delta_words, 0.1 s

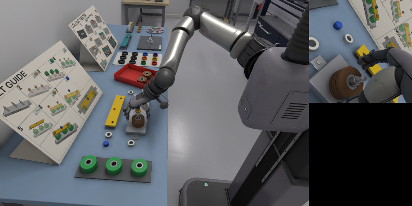R -51 534 548, 0 100 0, -100 0 -1, 68, tips 12 -1 105, 20 79 105, 5 80 105, -8 34 55. Base. Camera 1396, 2 64 77, 100 -3 0

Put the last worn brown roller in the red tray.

R down 14 away 1 tipaway 0t500500500i500500500m500500500r500501499 B500500500
